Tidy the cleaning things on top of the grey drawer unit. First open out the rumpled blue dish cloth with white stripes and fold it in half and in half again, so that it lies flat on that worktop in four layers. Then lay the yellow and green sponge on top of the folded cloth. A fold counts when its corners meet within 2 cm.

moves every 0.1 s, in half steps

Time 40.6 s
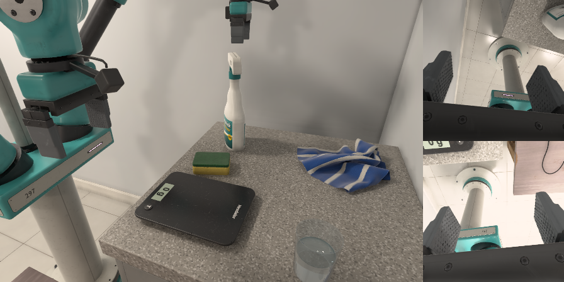C529 R444546341501600500471500404094 L522527477501600500470500404094

hold
R506504506 L500500494500504500500
R516510518499498498500 L497498484500510500493
R533520535499496496500 L494496470500522500500
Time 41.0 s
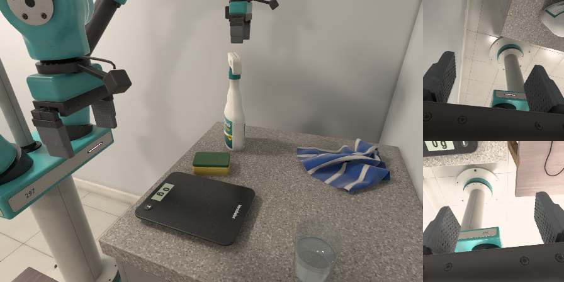C529 R447548344502600500472500404094 L521527475501600499465500406087

R549528553499494496495 L491494454500532500495
R562536566498494494500 L492494444500540500500
R566538571499494492500 L491492440500542500494
R568538572499492492500 L488490439500544500500
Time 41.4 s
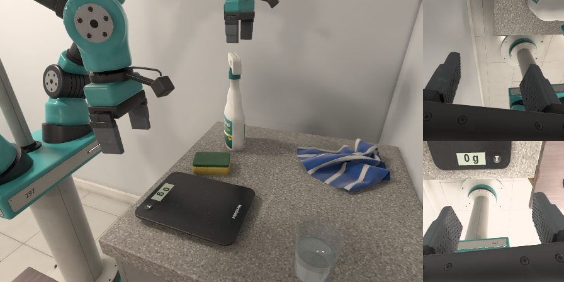C529 R460556358506600499476500403089 L519525463501600500439500421076

R569540574500492494495 L487490437500544500495
R569540574500492494500 L489492436500544500500
R570540576497492492500 L489492434501546502495
R569538574497492492500 L489492436501544502500
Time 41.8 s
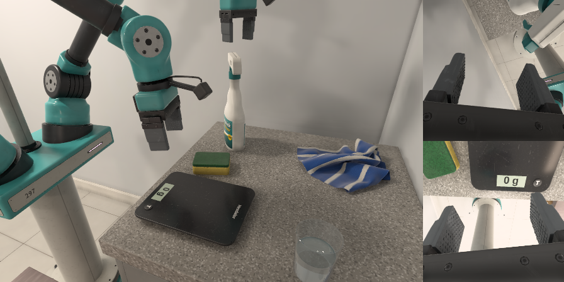C529 R473563372510600498481500402084 L517524451500600500418500443066

R568540572499492492495 L490492438500544500495
R568540572499492492500 L490494438500544500500
R568540572499492492500 L490496438500542500500
R558546559500494494500 L491506440498536501500
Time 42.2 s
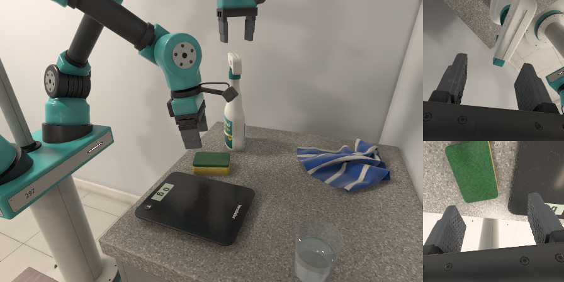C529 R490573389516599498488500401079 L514522435500600500403500475061

R544552544499496496500 L494512443498530501500
R527546525499498496500 L497516454500520500500
R514536510 L498514469500512500500
R505520503 L498510482500508500500
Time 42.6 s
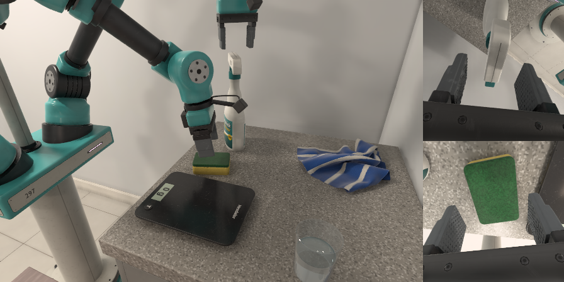C529 R495581394517598498489499401079 L514525427500600500401500488061

R500508500
hold
hold
R500502500
R502510499 L500510500
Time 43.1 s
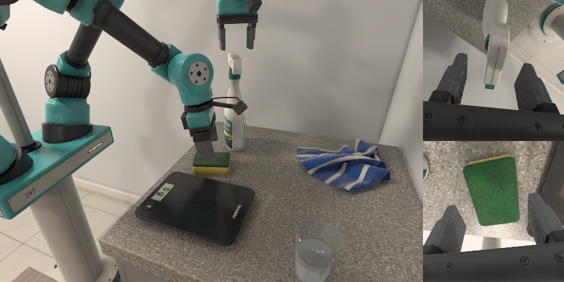C529 R495583394517598498489500401079 L513526426500600500401500490061

R504518499 L498522501
R506528498 L498536501
R506534498 L496544501
R505538496 L497546499
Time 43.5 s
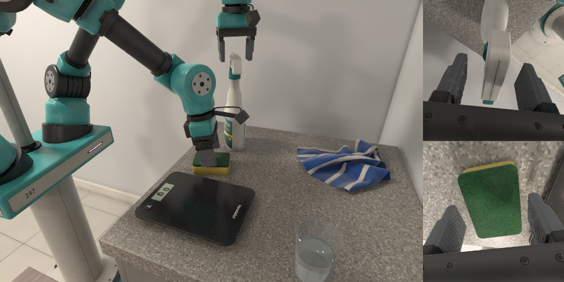C529 R496589394517598498489500401079 L513534426500600500401500490061

R504536499 L497540499
R502528499 L500530500
R500520500 L501520502
R498512501 L500510500
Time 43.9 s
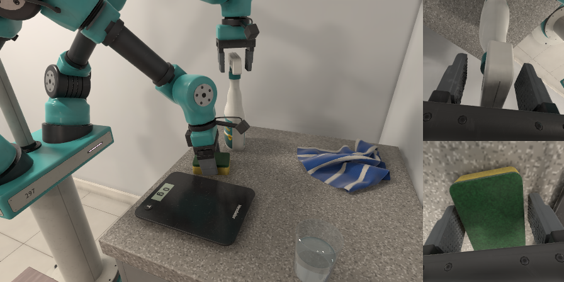C529 R496594394517598498489500401079 L513540426500600500401500490061

hold
R500500500
R502500499500500500469 L500500500500500500460
L500500500500500500460
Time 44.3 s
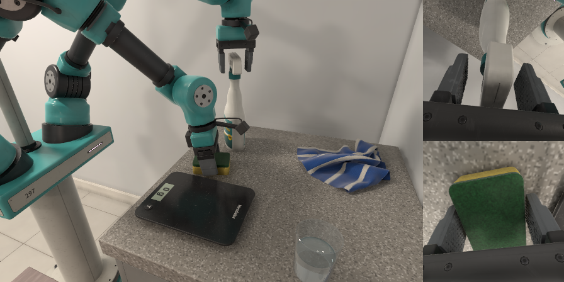C529 R496595394517598498489500401074 L513540426500600500401500490059

L500500500500500500460
L500500500500500500460
L500500500500500500460
hold
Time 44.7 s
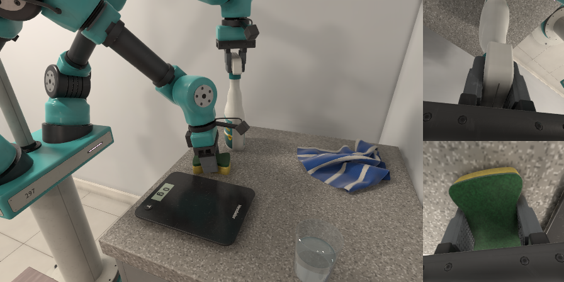C529 R496595394517598498489500401050 L513540426500600500401500490024

hold
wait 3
R501490497 L501498502
R503478495 L501494502
R507462489 L501488502
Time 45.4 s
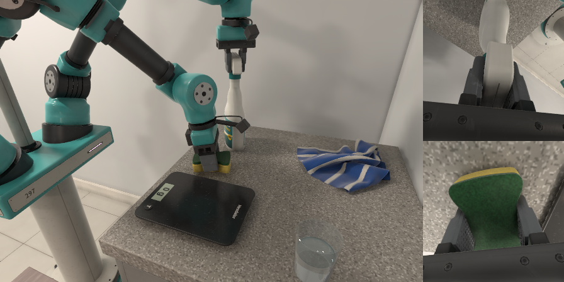C529 R497593393517598498489500401050 L513540426500600500401500490024

R513454481 L501482504
R522458465500502500500 L503480509
R534470449500506500500 L505484515
R545484432500508500500 L506486519
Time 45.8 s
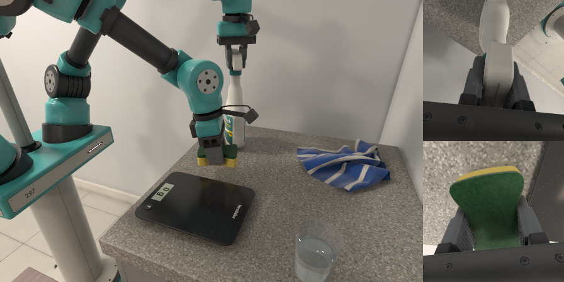C529 R501584386517598497487500401050 L514538428500600500401500490024

R554494421500510500500 L505488522
R556500414500510500500 L506492523
R556500414500510500500 L507496521
R556500414500510500500 L506500517
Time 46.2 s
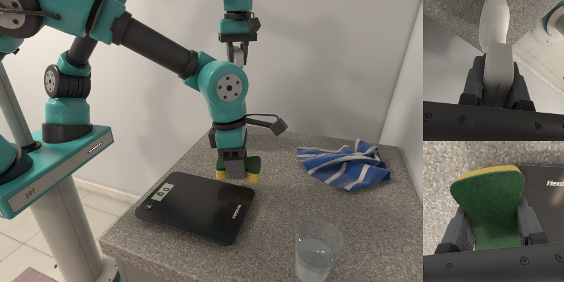C529 R513583368517599497480500402050 L515537433500600500401500490024

R556502416500510500500 L504504513
R552506422500510500500 L501504508
R547512427499508498500 L501506504
R536524444499504498500 L501504502
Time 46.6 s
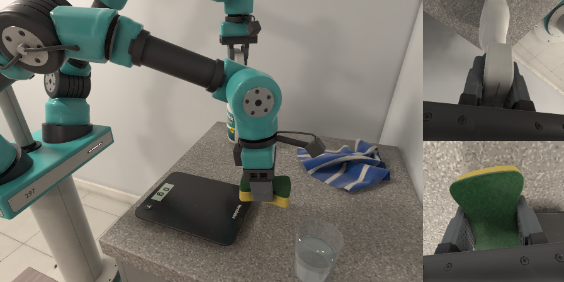C529 R523584352516599496474500403050 L515539435500600500401500490024

R527538460 L501504502
R517540475498502501500
R510536486 L500498500
R504526494
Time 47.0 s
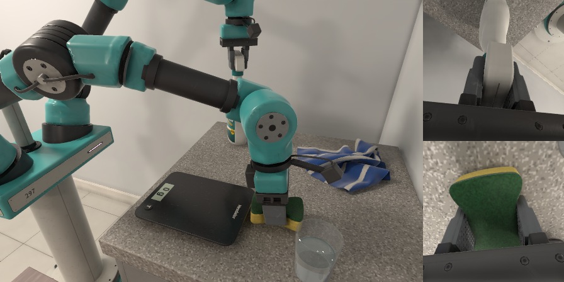C529 R528592345516599495472500404050 L516540435500600500401500490024

R502514499499500498530 L499502498500500500531
R500506500
hold
hold
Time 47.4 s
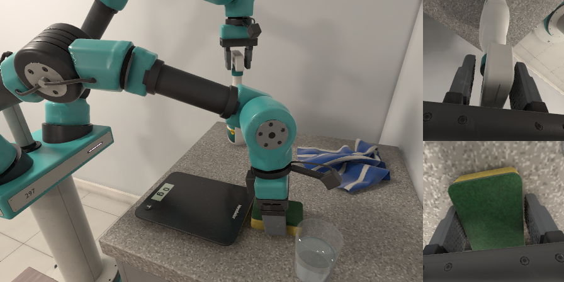C529 R528595344517598495472500404076 L516540435500600500401500490048

hold
hold
hold
hold
R500490500 L499488498
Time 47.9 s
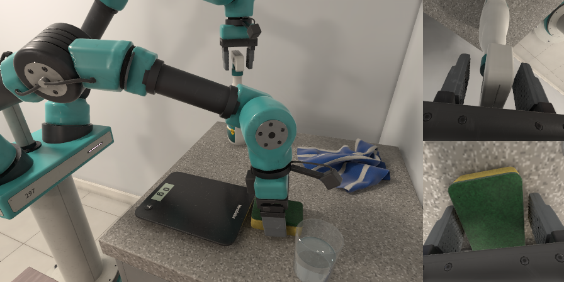C529 R528595344517598495472500404080 L516540435500600500401500490055

R498476501 L500472494
R496458501 L502452487
R492446501500500500491 L506440479
R475442494501502502500 L515442468504504499500
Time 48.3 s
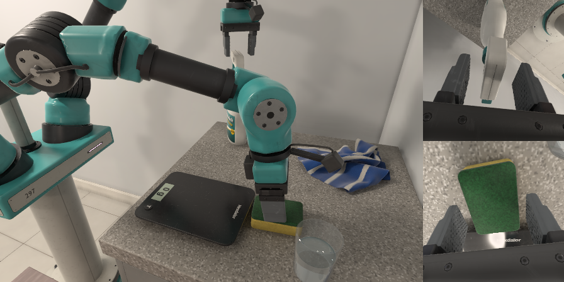C529 R527585344517598495472500404071 L516529432500600500400500490055

R455452485501504504478 L525458456509510497492
R431462477504506505500 L539482441515518495500
R415472471504508507474 L551506437521524493487
R409478467503510508500 L554534442525528492500
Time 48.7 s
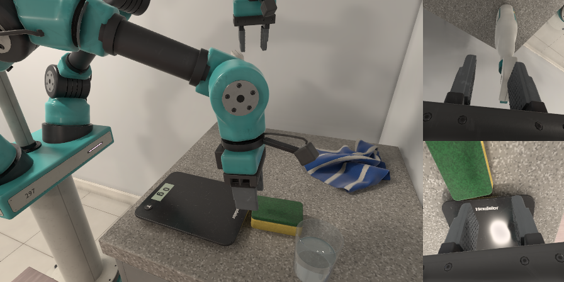C529 R511577339513599496467501406040 L525526419505599512400504505042

R412480470503510508486 L555554456526530489496
R432484478504508507500 L554574472526532489500
R455490485 L553584482528534489495
R478496492 L553592489530536488500
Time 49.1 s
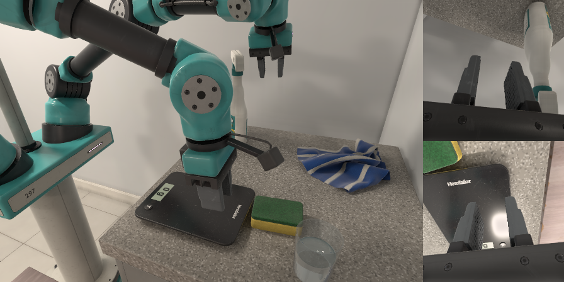C529 R498575335509600498463501407030 L536542414517594529405508530033

L551590489530536488500
L552592493530534490500
L554588497528532489500
L556586504526532489500
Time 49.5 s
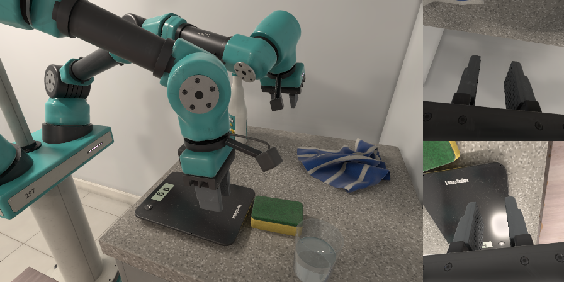C529 R498575335509600498463501407030 L548561412533585542416506554033

L558584510526532489500
L557586513524530490500
L552582512520526491500
L544572513513518496500
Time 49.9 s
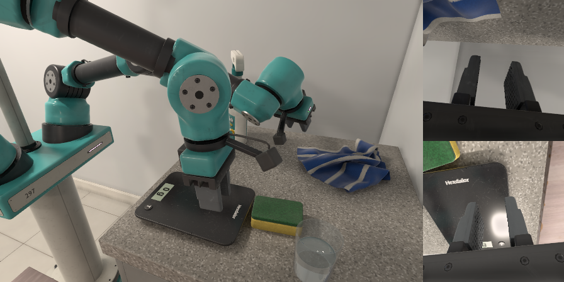C529 R498575335509600498463501407030 L558576415546576547427502568033

L537562509509510497500
L525544506
L514530504
L505510503499502498500
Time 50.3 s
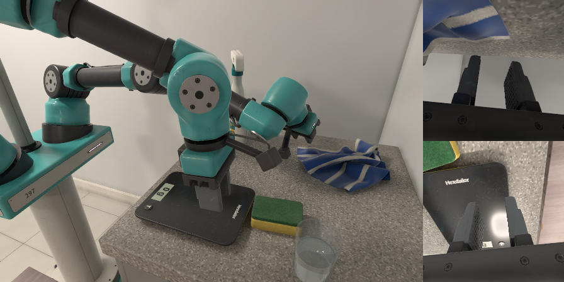C529 R498575335509600498463501407030 L564586416549573548430500572033

hold
hold
L502504499
hold
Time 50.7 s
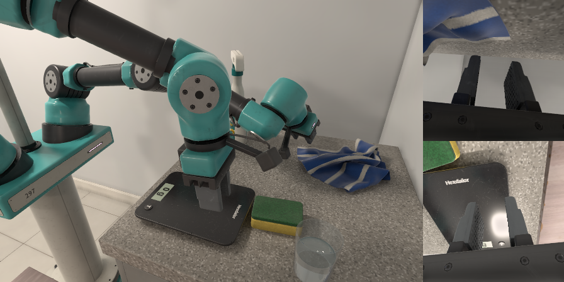C529 R498575335509600498463501407030 L564586416549573547431500572033

L500502500
hold
hold
L499510498500500500497
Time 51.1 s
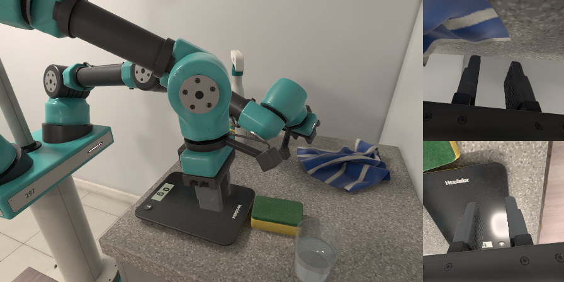C529 R498575335509600498463501407030 L564587416549573547431500572031

L499522498
L501534496
L501534496
L499526498
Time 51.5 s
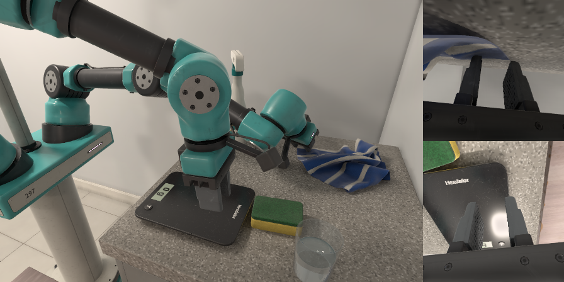C529 R498575335509600498463501407030 L564593415549573547431500572030

L500516500
hold
R500500500 L498512501501500502490
L499512503501500502490
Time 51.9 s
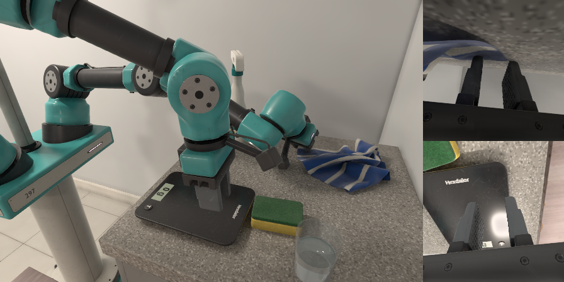C529 R498574335509600498463501407030 L564593415550573547431501572023

L501512502501500502490
L499512503501500502490
L499512503501500502491
L499512503501500502495
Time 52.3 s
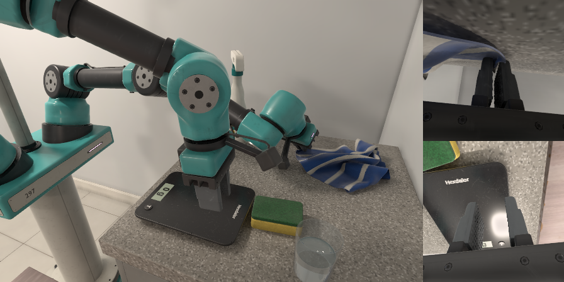C529 R498574335509600498463501407030 L564593415550573547431501572004

hold
hold
hold
L499512503
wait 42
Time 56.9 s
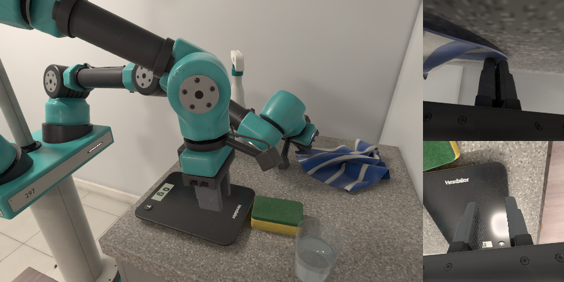C529 R498574335509600498463501407030 L564593415550573547431501572003

R503500497500502500500 L494508500
R506498494499502498500 L486502496499500504500
R511494488499502496500 L475490489496500506500
R516492484498504494500 L463478485494500506500
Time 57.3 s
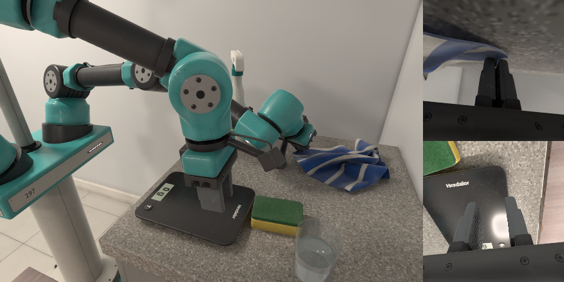C529 R499574333510599497462501408030 L561593414548574546431500572003

R519492481498506494500 L453470484494494506500
R519492481498506494500 L445474480494488508500
R519492481499506492500 L436480477494482513500
R519492481499504492500 L427484476494476515500
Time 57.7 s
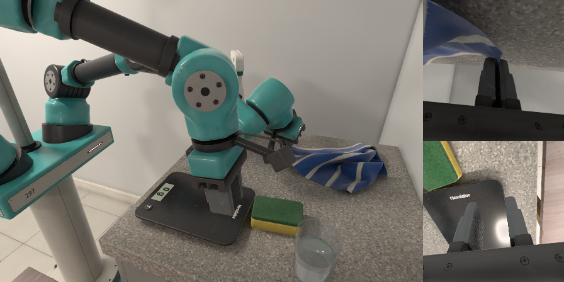C529 R503572329515599495458502409030 L549587410540579546425499566003

R519492481497504492500 L423486473495472516500
R518492484498504494500 L423488473493470517500
R515494487498504494500 L422490475493468511500
R509496491 L426490480493468504500
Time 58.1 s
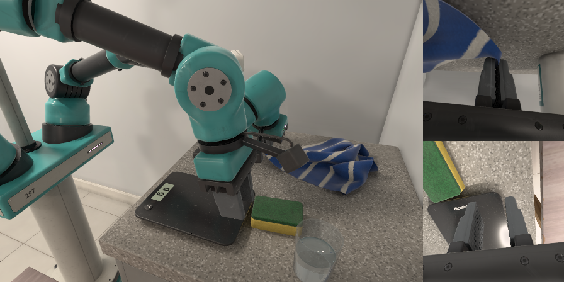C529 R507571326519598494455503411030 L535585405524584548415494552003

L430494485493466498500
L434496490491466492500
L434496492490466489500
L435496496492466488500
